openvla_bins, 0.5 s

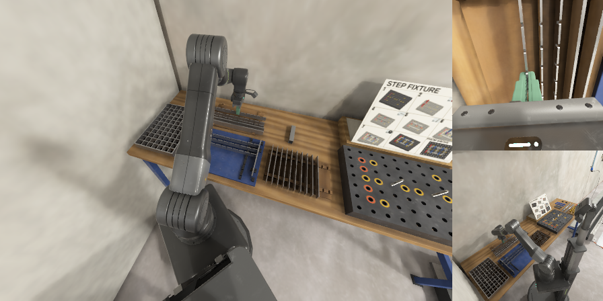R 74 -240 937, 0 58 81, -31 77 -55, 2. Base. Head -32 54. Camera 659, 0 -58 -81

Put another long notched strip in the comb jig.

119 136 90 128 128 128 0 128 128 128 128 128
